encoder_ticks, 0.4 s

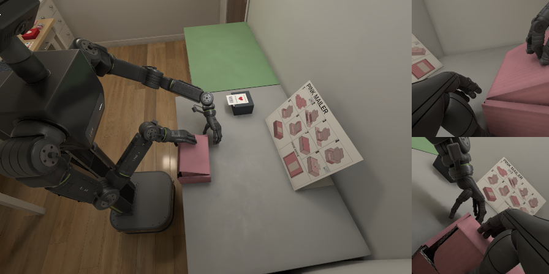R joints 2 3 -49 116 -26 -74 37, 409 44 100, 22 4 -97, 96 19 22, 70, tips 12 -7 104, 18 76 108, 4 75 106, -11 86 102, -23 83 88. L joints 38 28 -49 62 105 -56 -47, 527 93 41, -27 -46 -85, -62 76 -21, 73, tips 12 4 104, 18 -82 105, 3 -82 105, -11 -83 102, -23 -81 89. Torso joints 841. Base. Camera 503 -453 867, 1 56 -83, 100 -5 -3
2076,2086,1496,3365,1755,1201,2466,70,12,-7,104,18,76,108,4,75,106,-11,86,102,-23,83,88,2475,2369,1492,2750,3242,1412,1508,73,12,4,104,18,-82,105,3,-82,105,-11,-83,102,-23,-81,89,841,0,0,2048

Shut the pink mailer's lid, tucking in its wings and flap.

2077,2083,1499,3353,1765,1195,2464,77,12,-7,104,18,83,106,4,83,106,-11,86,102,-23,85,87,2475,2369,1493,2750,3242,1412,1509,73,12,4,104,17,-82,105,3,-83,105,-11,-82,102,-23,-83,88,840,0,0,2048
